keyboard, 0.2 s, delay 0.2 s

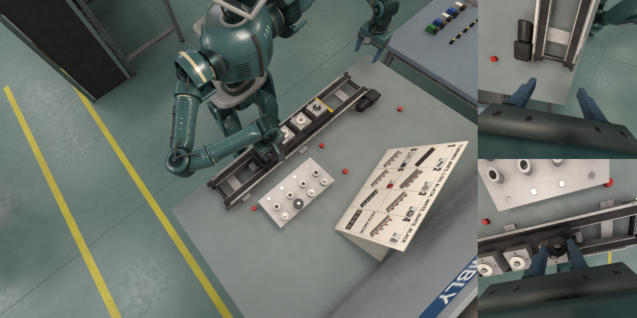R 2 903 392, 1 100 -1, -78 0 -63, 38. L 424 872 810, 0 100 0, -63 0 78, 80. Base. Camera 1943, -12 92 38, 99 13 0

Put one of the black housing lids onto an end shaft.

R> a2 f2 w9 x12
